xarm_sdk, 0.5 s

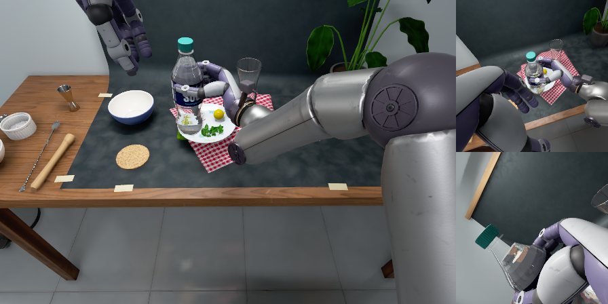R 614 151 279, 15 99 0, 99 -15 0, 60, tips 17 17 137, 26 93 138, 5 93 138, -16 94 134. L 395 158 457, -19 -34 -92, -95 -17 26, 51, tips 17 -17 137, 26 -85 138, 6 -86 138, -15 -86 134. Camera 74 13 635, 67 5 -74, 7 -100 -1
right.set_servo_cartesian([614.0, 151.0, 278.9, -1.3, -89.8, -97.0])
right.set_gripper_position(480)
right.move_thumb(17.0, 16.7, 136.8)
right.move_index(26.3, 92.8, 138.4)
right.move_middle(5.5, 93.0, 138.0)
right.move_ring(-15.6, 93.8, 133.5)
left.set_servo_cartesian([394.9, 157.9, 457.4, 164.2, -16.9, -75.2])
left.set_gripper_position(413)
left.move_thumb(16.6, -17.4, 136.9)
left.move_index(25.5, -85.0, 138.3)
left.move_middle(5.5, -85.5, 137.7)
left.move_ring(-14.9, -86.3, 133.9)

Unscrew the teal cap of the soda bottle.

right.set_servo_cartesian([526.5, 124.3, 246.0, 56.6, -89.8, -144.9])
right.set_gripper_position(362)
right.move_thumb(22.3, 52.9, 127.6)
right.move_index(24.6, 72.9, 136.4)
right.move_middle(5.5, 80.3, 135.7)
right.move_ring(-15.7, 88.9, 133.1)
left.set_servo_cartesian([417.1, 141.7, 430.4, 169.4, -14.8, -107.8])
left.set_gripper_position(416)
left.move_thumb(16.8, -17.2, 136.9)
left.move_index(25.7, -85.2, 138.3)
left.move_middle(5.5, -85.3, 138.0)
left.move_ring(-15.2, -86.1, 133.9)
